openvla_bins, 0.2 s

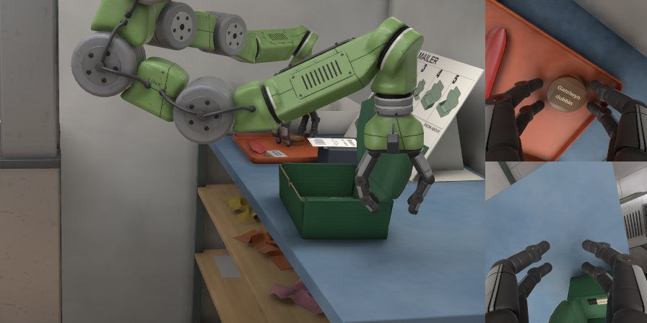R 246 66 1314, 6 95 29, -99 0 17, 45, tips 18 -30 147, 18 31 146, -18 31 146, -18 -30 147. L 138 -63 2145, -5 96 27, 74 -15 66, 65, tips 18 41 147, 18 -40 147, -18 -41 146, -18 40 147. Base. Camera 531, 5 -96 -27

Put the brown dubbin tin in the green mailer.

128 128 128 128 128 128 90 128 128 128 128 128 128 128 128 128 128 128 128 128 128 127 128 128 128 132 128 128 128 128 128 128 128 128 128 128 128 128 128 128 128
